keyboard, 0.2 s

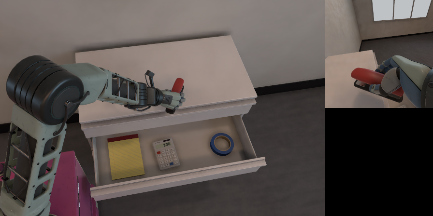R 93 938 647, 23 72 66, 95 -1 -33, 29, tips 12 17 104, 18 59 106, 4 58 105, -11 53 102, -23 57 92. Camera 1706, 4 85 53, 100 -5 0

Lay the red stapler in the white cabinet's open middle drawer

> d36 s31 e3 x15
